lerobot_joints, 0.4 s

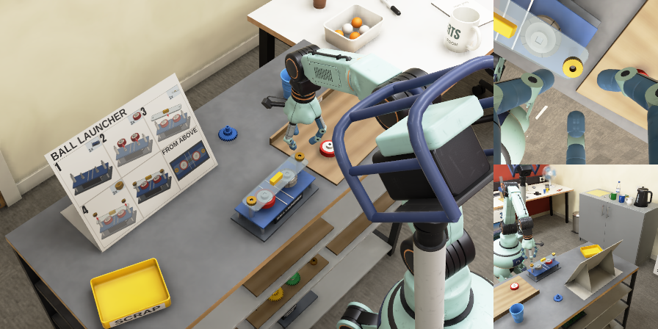R joints 28 8 101 6 62 69, 389 -203 178, 0 0 -100, -17 -99 0, 44, tips 0 -30 147, 26 15 146, -26 15 146. Torso joints 149. Base. Camera -67 864 1367, 34 -58 -75, -87 -49 -2
{"j1.pos": 28.4, "j2.pos": 7.6, "j3.pos": 100.6, "j4.pos": 6.2, "j5.pos": 62.0, "j6.pos": 68.6, "grip.pos": 31, "thumb_x.pos": 0.0, "thumb_y.pos": -30.4, "thumb_z.pos": 146.5, "index_x.pos": 25.9, "index_y.pos": 15.4, "index_z.pos": 146.3, "middle_x.pos": -26.0, "middle_y.pos": 15.4, "middle_z.pos": 146.3, "t1.pos": 149.4, "forward.pos": 0.0, "left.pos": 0.0, "turn_left.pos": 0.0}

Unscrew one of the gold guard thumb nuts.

{"j1.pos": 28.3, "j2.pos": 8.4, "j3.pos": 101.9, "j4.pos": 6.4, "j5.pos": 59.9, "j6.pos": 88.3, "grip.pos": 32, "thumb_x.pos": 0.0, "thumb_y.pos": -30.6, "thumb_z.pos": 146.6, "index_x.pos": 26.5, "index_y.pos": 16.0, "index_z.pos": 146.6, "middle_x.pos": -26.5, "middle_y.pos": 16.0, "middle_z.pos": 146.6, "t1.pos": 149.4, "forward.pos": -0.1, "left.pos": -0.1, "turn_left.pos": 0.0}
